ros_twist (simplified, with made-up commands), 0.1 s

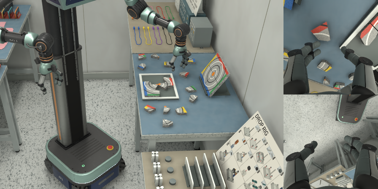R 236 -320 164, 0 2 -100, -19 98 2, 70, tips 0 -44 146, 12 43 147, -12 43 147. L 434 413 55, 0 1 -100, -18 -98 -1, 53, tips 0 36 145, 12 -34 146, -12 -34 146. Base. Camera 1447 -1023 1111, -54 60 -59, 73 69 4

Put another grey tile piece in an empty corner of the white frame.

right_twist: {linear: {x: 0.000, y: 0.000, z: 0.000}, angular: {x: 0.00, y: 0.00, z: 0.00}}
right_gripper: {position: 0.071}
right_thumb: {thumb_x: 0.000, thumb_y: 0.000, thumb_z: 0.000}
right_index: {index_x: 0.000, index_y: 0.000, index_z: 0.000}
right_middle: {middle_x: 0.000, middle_y: 0.000, middle_z: 0.000}
left_twist: {linear: {x: -0.040, y: 0.272, z: 0.000}, angular: {x: -0.02, y: 0.01, z: 1.34}}
left_gripper: {position: 0.053}
left_thumb: {thumb_x: 0.000, thumb_y: 0.000, thumb_z: 0.000}
left_index: {index_x: 0.000, index_y: 0.000, index_z: 0.000}
left_middle: {middle_x: 0.000, middle_y: 0.000, middle_z: 0.000}
cmd_vel: {linear: {x: 0.000, y: 0.000}, angular: {z: 0.00}}
